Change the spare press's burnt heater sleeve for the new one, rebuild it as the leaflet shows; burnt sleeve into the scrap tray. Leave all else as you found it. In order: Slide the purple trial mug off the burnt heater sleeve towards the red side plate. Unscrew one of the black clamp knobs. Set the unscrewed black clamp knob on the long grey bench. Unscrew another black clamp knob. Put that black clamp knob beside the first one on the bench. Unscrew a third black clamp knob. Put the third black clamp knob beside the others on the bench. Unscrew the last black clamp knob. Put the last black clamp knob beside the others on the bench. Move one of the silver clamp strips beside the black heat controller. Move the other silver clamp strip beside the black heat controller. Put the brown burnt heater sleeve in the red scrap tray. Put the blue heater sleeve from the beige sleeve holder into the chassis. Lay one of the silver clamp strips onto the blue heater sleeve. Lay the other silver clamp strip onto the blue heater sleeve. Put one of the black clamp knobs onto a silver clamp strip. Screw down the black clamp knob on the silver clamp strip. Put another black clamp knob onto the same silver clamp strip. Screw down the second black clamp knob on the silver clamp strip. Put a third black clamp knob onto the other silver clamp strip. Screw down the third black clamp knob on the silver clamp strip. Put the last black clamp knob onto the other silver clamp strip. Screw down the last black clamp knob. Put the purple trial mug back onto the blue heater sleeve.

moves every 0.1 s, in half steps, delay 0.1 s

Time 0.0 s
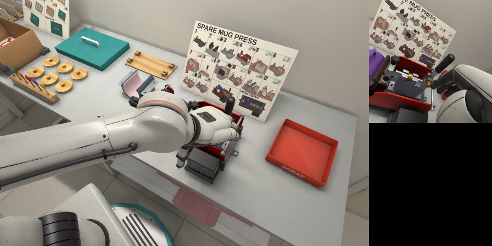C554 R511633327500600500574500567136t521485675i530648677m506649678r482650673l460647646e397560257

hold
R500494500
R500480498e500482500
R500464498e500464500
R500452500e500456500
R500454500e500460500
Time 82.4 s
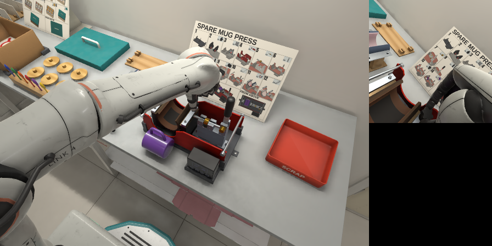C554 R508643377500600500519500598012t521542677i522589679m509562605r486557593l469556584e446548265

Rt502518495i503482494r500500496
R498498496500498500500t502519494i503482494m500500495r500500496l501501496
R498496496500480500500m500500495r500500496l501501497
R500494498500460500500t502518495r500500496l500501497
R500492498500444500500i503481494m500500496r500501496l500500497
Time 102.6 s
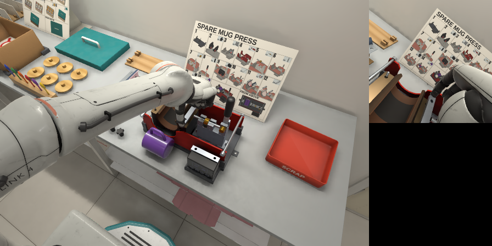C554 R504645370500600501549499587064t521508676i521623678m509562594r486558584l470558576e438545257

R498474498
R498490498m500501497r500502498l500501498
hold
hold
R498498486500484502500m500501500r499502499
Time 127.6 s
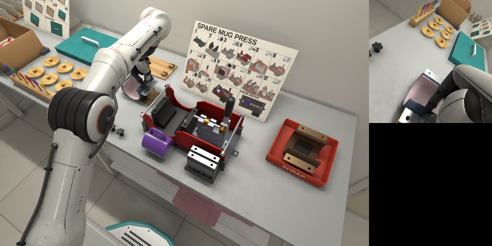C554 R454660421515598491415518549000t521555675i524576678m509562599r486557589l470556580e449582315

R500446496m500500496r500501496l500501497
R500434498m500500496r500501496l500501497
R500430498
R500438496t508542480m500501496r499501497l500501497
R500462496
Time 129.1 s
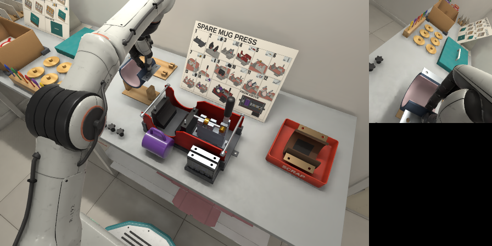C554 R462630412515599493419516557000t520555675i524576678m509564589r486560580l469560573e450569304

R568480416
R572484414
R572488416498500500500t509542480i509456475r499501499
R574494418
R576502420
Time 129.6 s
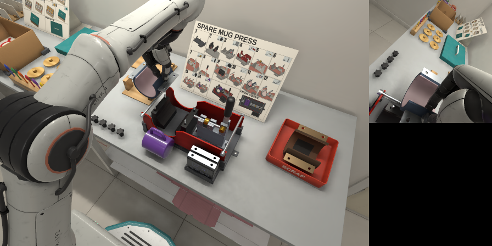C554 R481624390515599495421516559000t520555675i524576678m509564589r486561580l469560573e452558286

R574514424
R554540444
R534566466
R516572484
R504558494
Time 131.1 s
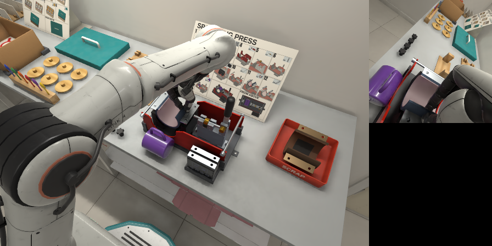C554 R498646373516599493421517559000t520555675i523576678m509564589r485561579l469560572e457556281

R500502498
R500498498
hold
hold
R500506498
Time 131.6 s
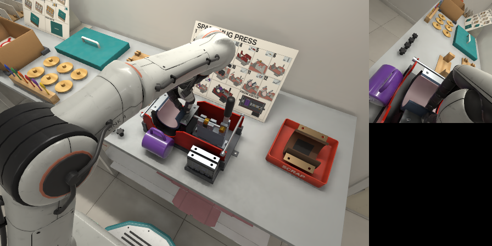C554 R498647373516599493421517559000t520555675i523576678m509564589r485561579l469560572e457556281

R500514498
R500518498t511542480
R498516498
R500510498
hold
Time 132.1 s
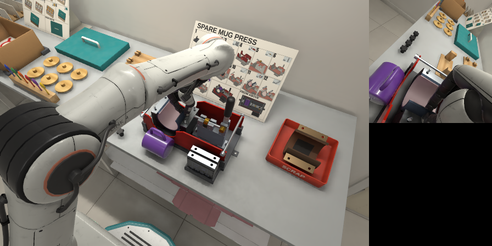C554 R498651373516599493421517559000t521555675i523576678m509564589r485561579l469560572e457557282

hold
R500504498500500500500t506522492i505476490
Rt499500500i500499500
R498504496t498499500i497501500
Rt496499499i490502499
Rt498498499i497502499
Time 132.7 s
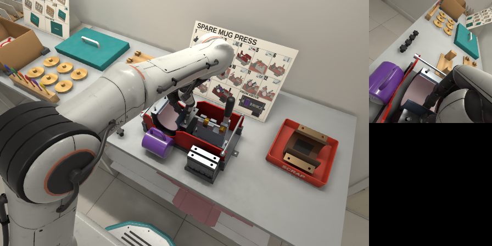C554 R498651373516598493421517559000t522553676i527578679m509564589r485561579l469560572e457557282

Rt499498500i499502499
R500502498t499491501i497510500m500499506r500498505l501497503
Rt499488502i497511500l500498504
Rt499487501i498508500m500499511r500498510l501497508
Rt500489501m500499508r500498507l501499504
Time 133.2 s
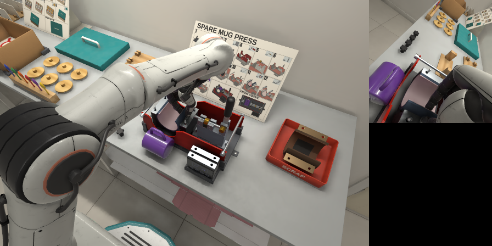C554 R498651373516598493421517559006t521547676i522586678m509563593r485559583l469558575e457557282

Rm500501506r500500505l501500502
Rt501496501m500500503r500500503l501500502
R498498498m499500503r500500503
Rt501500501m499500503r500500503l500500502
R496490498t501501501m500500503r500499502l500500502
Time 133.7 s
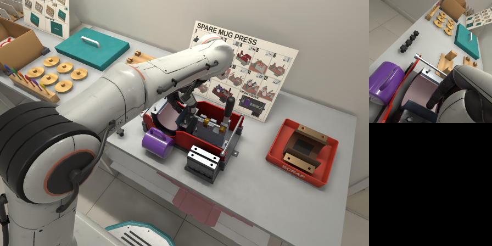C554 R498651373516598493421517559017t521537677i522589678m509562602r486558591l470556581e457557282

R494476500t501503500m500500502r500499502l500500502
R498456490500500502500t500505500
R504440470502498504500t500505499l501499501
R514442444502496506500l501499501
R526466418502494508500
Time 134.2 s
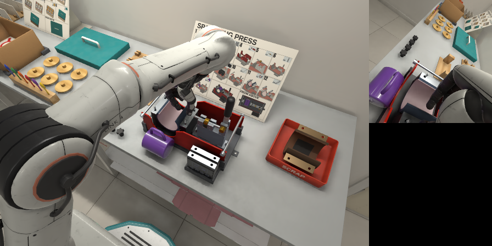C554 R497643371515599494420516558013t522542677i522589678m509562605r486557594l469556584e456555279

R536484402502494510500
R536490400502494510500
R536492398502492510500
R536492400500492510500
R536498400500494510500t500494500i500507500
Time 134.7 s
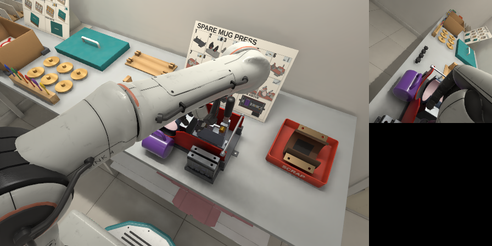C554 R505637346507600499416507553011t522543676i522589678m509562605r486557594l470555584e455551267

R534510404500494510500t500488500i500512500
R526526424498494508500t500483500i500517500
R514544462t500482500i500518500
R504542488496500502500t500482500i500518500
R500522498t500482500i500518500
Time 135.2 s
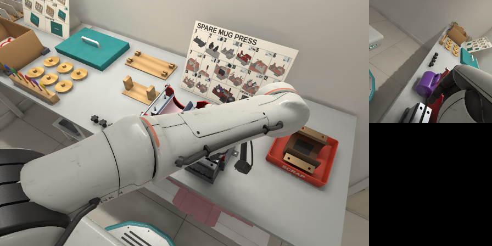C554 R513642326500600502413500549036t522527677i522606678m509562605r486557594l470555584e458550262

R498504498t500482500i500517500
Rt500484500i500515500
hold
hold
R500518500
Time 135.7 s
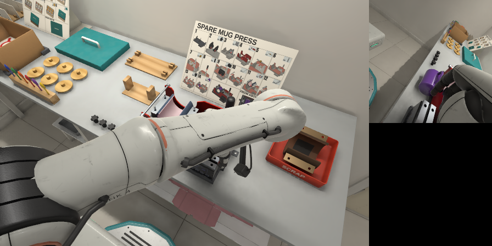C554 R513645326500600500413500550074t522501677i522632678m509562605r486557594l470555584e459551262

R502540500
R500546500
R500536498
R498520498
hold
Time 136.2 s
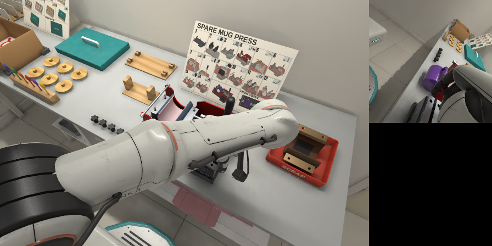C554 R513654326500600500413500550076t521500677i522633678m509562605r486557594l470555584e462552264

hold
Rt500503500i500497500
Rt500509500i500491500
Rt500512500i500488500
Rt500503500i500497500
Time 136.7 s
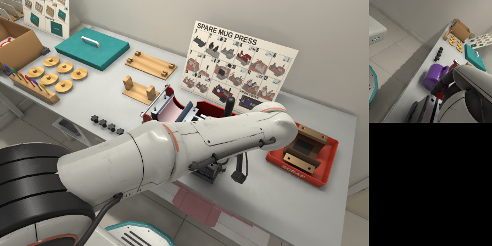C554 R513655326500600500413500550068t522505677i522627678m509562605r486557594l470555584e462552264

Rt500508500i500492500m500500497r500501497l500500498
Rt500515500i500485500m500499495r500500496l501500496
R500496498t501520500i501481500r500500496l501501496
R500484498m500500495r500500496l501501496
R500470498t501521499i502479499m500500495r500500496l501501496
R498462500r500501496
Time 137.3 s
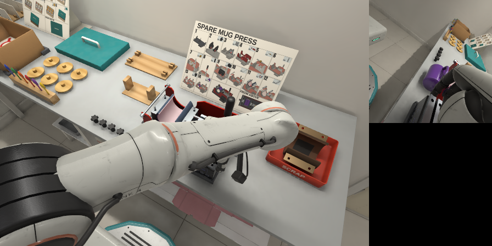C554 R513654326500600500413500550063t522509677i522624678m509561600r486557590l470556580e462552264

R498466500m500500496r500501496l500501497
R498480498m500500496r500501496l500501497
hold
Rm500501496r500501496l500501497
hold
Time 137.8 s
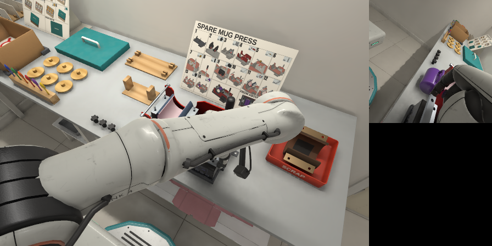C554 R513647326500600500413500550063t522508677i522623678m509561593r486558583l470558575e460551263

hold
Rm500502498r499502498l500501499
R498498500
hold
R498500500
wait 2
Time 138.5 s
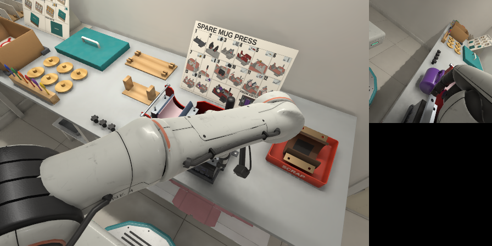C554 R513647326500600500413500550064t522508677i522623678m509564589r486560580l469560572e460551263

hold
R494472504500504500500
R484448512500510500500
R464452532500526500500
R446472552500542500500
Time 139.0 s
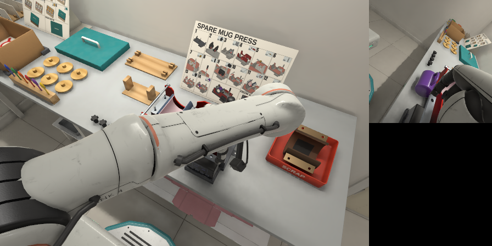C554 R511640328500600500416500555064t522508677i522623678m509564589r486560580l469560572e458550262

R446484558500548500500
R456488554502548500500
R472492552504548500500
R484494548504548498500
R492496546504550498500
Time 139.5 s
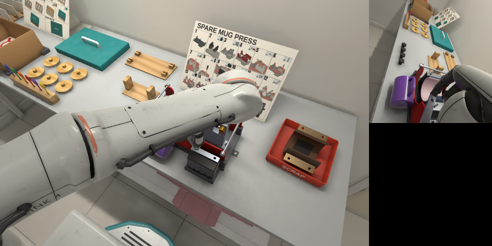C554 R500637343499600499448501585064t522508677i522623678m509564589r486560580l469560572e445546256

R498496544504552498500
R502496542504550498500
R506496540504550498500
R508498540502550498500
R510498542502552498500
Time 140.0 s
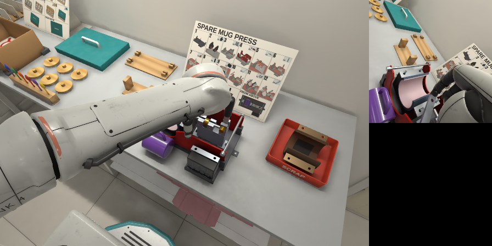C554 R500637356499600499493501600064t522508677i522623678m509564589r486560580l469560572e438545253

R508500540502548496500
R508500538502546496500
R508504536502546496500
R508512534502542496500
R506524528502532496500
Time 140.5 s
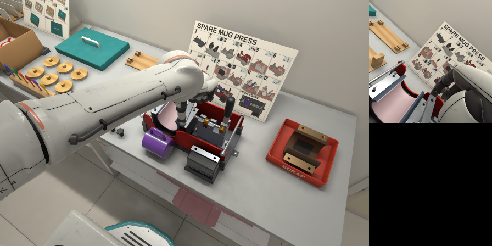C554 R502638366499600499537501593064t522508677i522623678m509564589r486560580l469560572e437545253

R504538518502520498500
R502534508502510498500
hold
R500502498
hold
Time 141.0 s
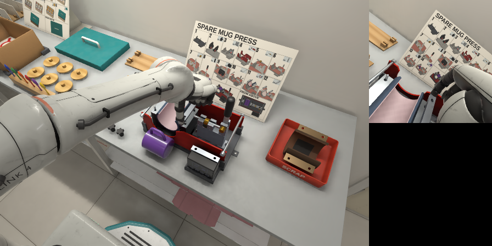C554 R503644370500600500549500587064t522508677i522623678m509564589r486560580l469560572e438545257

hold
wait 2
R502498496
hold
hold
R500500498
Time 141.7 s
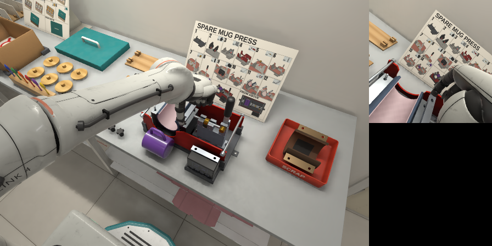C554 R504644370500600500549500587064t522508677i522623678m509564589r486560580l469560572e438545257

R500504500498500498500
R500508500
R500508500
R500508498
R500508498
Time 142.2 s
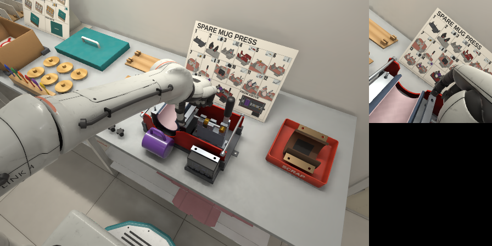C554 R504646370501600499549500587064t522508677i522623678m509564589r486560580l469560572e438545258

R500506498
Rt502521499i500480499r500502499
hold
hold
R500506498
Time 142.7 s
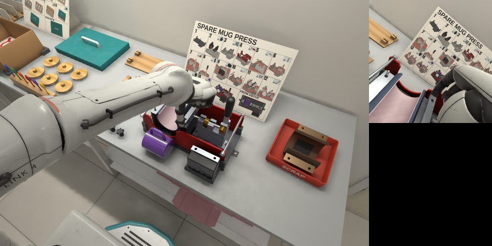C554 R504648370501600499549500587064t522508677i521623678m509564589r486561579l469560572e439546258

R500514498
R498520498
R498518498t500516500i501485500
R500510498t500505500i500495500
R500502498t500499500i500501500
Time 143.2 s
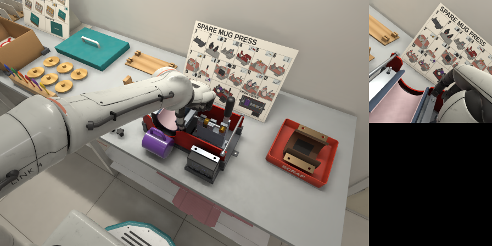C554 R503652370501600499549500587065t522508677i521623678m509564589r486561579l469560572e440546259

Rt500499500
Rt500498500i500502500
Rt500498500i500502500
Rt500496500i500505500m500499503r500499502l500499502
Ri501504500m500499508
Rt499499500i500502500m500499508r500497508l501497507
Ri501500500m500500509r500498505l501498504
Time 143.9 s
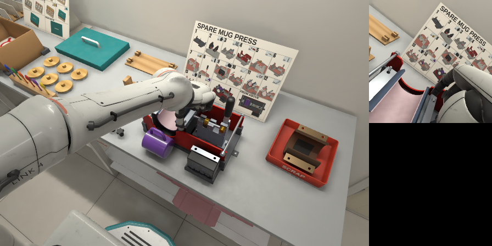C554 R503652370501600499549500587072t522503677i521630678m509563592r486560581l468559573e440546259

Ri500499500m500500508r500498509l501498508
Rm500499507r500499507l501499506
Rr500499507l501499506
Rm500499502r500500503
Rm500500501
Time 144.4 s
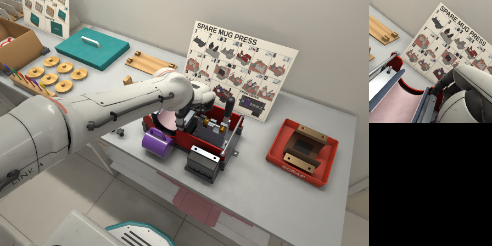C554 R504652370501600499549500587071t522503676i521629678m509562604r486557592l470555583e440546259

R500494498
R500472498
R502450496500498500500
R504442486500486500500
R506448476498474500500
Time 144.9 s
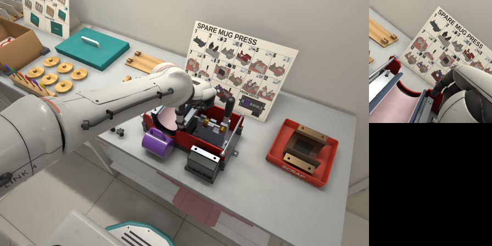C554 R504646370501600499549500587071t521503676i521629678m509562605r486558593l470555585e438545258

R508464468500464500500
R510482466500460502500r500500501
R512492464500458502500
R514494460500454502500
R512496460500454504500
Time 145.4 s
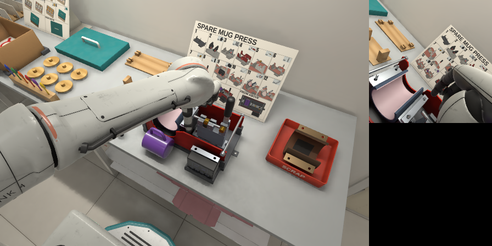C554 R506638362502600499518500598071t521503676i521629678m509562605r486557594l470555585e438545254

R514496460500452504500
R514496458500452502500
R514496456498452502500
R512496458498452504500
R512496460498452504500
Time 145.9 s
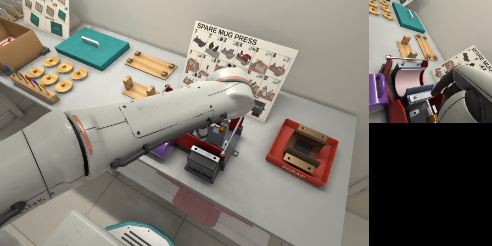C554 R510637351502600501474500596071t521503676i521629678m509562605r486557594l470555585e445546257

R514496458496452502500
R514496458496452502500
R512498458498452504500
R512498458496454504500t500501500
R512506460496454502500t500497500i500504500
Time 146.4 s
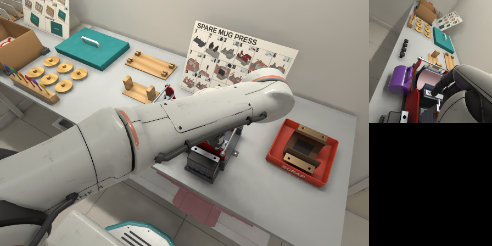C554 R513636340501600502434500575071t521503676i521629678m509562605r486557594l470555585e454549261

R512518462496456502500
R508534472496466502500
R504546484496482502500
R500540494t500499500
hold
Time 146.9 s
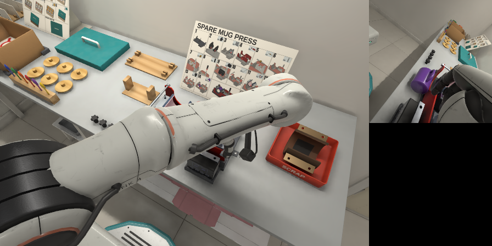C554 R516642332501600501413500550076t521501676i521633678m509562605r486557594l470555585e462553265

R498500498
R498498498
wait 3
R498498500
hold
hold
R498500498
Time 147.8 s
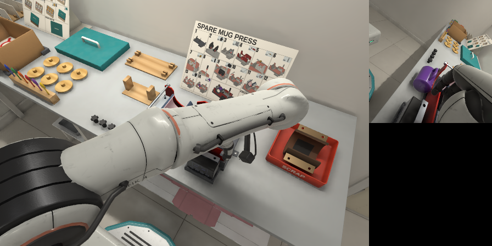C554 R516645332500600500413500549077t521500676i521633678m509562605r486557594l470555585e463553266

R498512498
R500524500
R500532500
R500532500
R500528498
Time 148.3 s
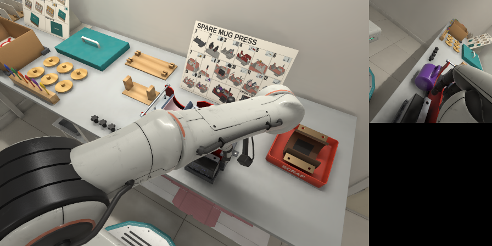C554 R516650332500600500413500549077t521500676i521633678m509562605r486557594l470555585e464554267

R500522498
hold
R498502498
hold
Rt500506500i500493500
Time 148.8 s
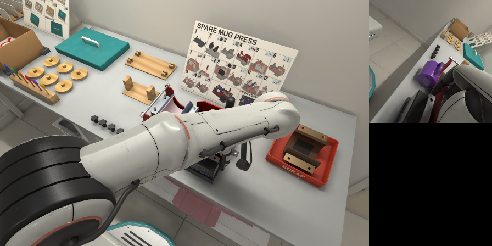C554 R516654332500600500413500549077t521500676i521633678m509562605r486557594l470555585e466555268

Rt500512500i500487500
Rt500504500i500498500
Rt500506501i500494501m500500499r500500499l500500499
Rt500513501i501487501m500500496r500500496l501501497
Rt501521500i502478500m500500495l501501496
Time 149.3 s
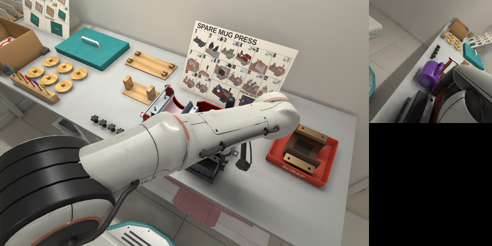C554 R516654332500600500413500549066t521507677i521625678m509562605r486557594l470555584e466555268

R500492498m500500495r500500496l501501496
R500478498m500500496r500500496l501501496
R498466500m500500496r500500496
R498462500m500500496r500501496l500501497
R498472498m500500496r500501496l500501497
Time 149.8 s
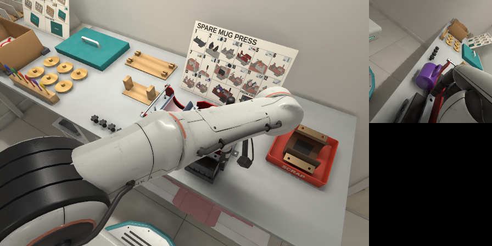C554 R516649332500600500413500549063t522508677i522624678m509562597r486557587l470557578e465554267

R500486498m500500496r500501496l500501497
Rm500500496r499501496l500501497
Rm500501496r499501496l500501497
hold
R494484500500502500500m500502498r500502498
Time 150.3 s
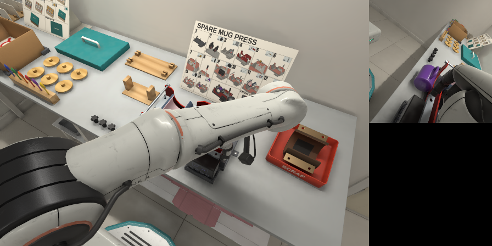C554 R516647332500600500413500549064t522508677i522624678m509563591r486559581l469559573e464554267

R488460504500506500500
R470452514500518500500
R442462526500534500500
R428480534500544500500
R428486540502550500500
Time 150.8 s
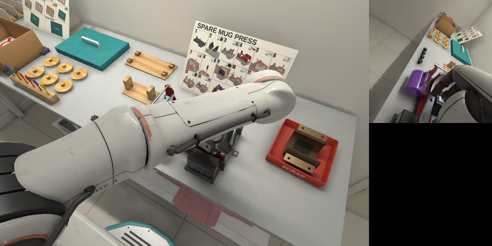C554 R507638337500600499424501565064t522508677i522624678m509564589r486560580l469559573e456550263

R436492546502550500500
R446494552502550500500
R452496558504550498500
R460496560504550498500
R464496564504550498500
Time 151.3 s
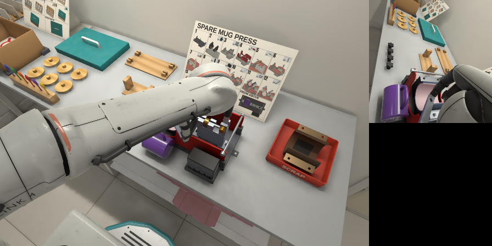C554 R492637351500600498461502592064t522508677i522624678m509564589r486560580l469559573e440545254

R466498566504552498500
R466498562504550498500
R470496558504544498500
R470498556504542498500
R474498550504538498500
